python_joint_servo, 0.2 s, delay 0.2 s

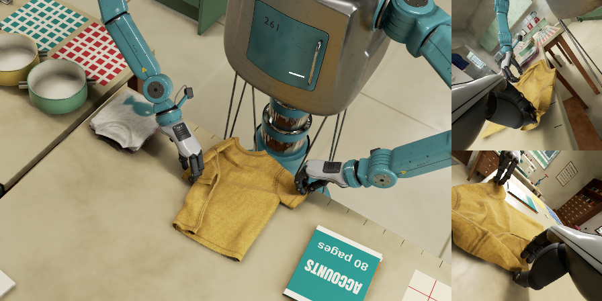R joints 84 37 -124 104 15 -10 58, 416 -67 800, 7 16 -98, 39 90 18, 27, tips 15 26 124, 21 68 125, 4 68 125. L joints 95 66 -147 120 51 9 0, 305 197 821, 8 -26 -96, -30 91 -27, 0, tips 15 -39 125, 22 -49 125, 5 -48 125. Torso joints 323. Base. Camera 1328 477 2166, -57 -29 -77, -54 84 9
right.servo_j([1.460, 0.651, -2.167, 1.810, 0.265, -0.183, 1.016])
right.gripper.move(0.027)
right.move_thumb(0.015, 0.026, 0.124)
right.move_index(0.021, 0.068, 0.125)
right.move_middle(0.004, 0.068, 0.125)
left.servo_j([1.661, 1.159, -2.561, 2.103, 0.888, 0.162, -0.002])
left.gripper.move(0.000)
left.move_thumb(0.015, -0.039, 0.125)
left.move_index(0.022, -0.049, 0.125)
left.move_middle(0.005, -0.048, 0.125)
torso.move(0.323)
base.move(0.000, 0.000, 0.000)

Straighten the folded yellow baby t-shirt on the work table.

right.servo_j([1.438, 0.655, -2.152, 1.801, 0.252, -0.183, 1.012])
right.gripper.move(0.028)
right.move_thumb(0.015, 0.025, 0.124)
left.servo_j([1.663, 1.158, -2.562, 2.102, 0.888, 0.164, -0.001])
left.move_thumb(0.020, -0.075, 0.108)
left.move_index(0.018, -0.027, 0.114)
left.move_middle(0.005, -0.038, 0.119)
